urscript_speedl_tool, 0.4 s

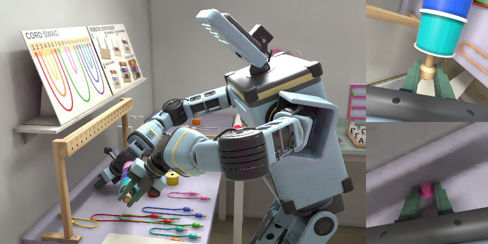R -361 669 1355, -66 67 34, 45 -1 90, 25. L -178 521 945, -67 74 -1, 74 67 9, 24. Base. Camera 685, -1 29 96, 100 2 0

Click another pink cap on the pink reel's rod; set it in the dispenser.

speedl(in_tool([0.023, 0.001, -0.087, 0.01, -0.01, 0.01]), a=5) # right
rq_move(252) # right
speedl(in_tool([0.000, 0.000, 0.000, 0.00, 0.00, 0.00]), a=5) # left
rq_move(255) # left
set_base([0.000, 0.000, 0.000])
